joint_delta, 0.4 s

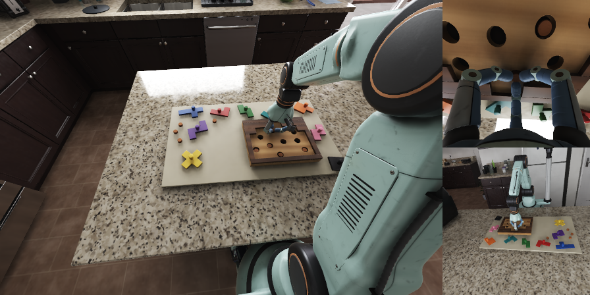R joints 8 15 106 2 49 -72, 437 -66 40, 0 0 -100, 46 89 0, 13, tips 0 -15 133, 12 7 133, -13 7 133. Torso joints 235. Base. Camera 44 202 554, 54 -6 -84, -11 -99 0

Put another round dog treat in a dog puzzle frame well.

R490485486497529507515t500493500i506503500m494503500 B500500500
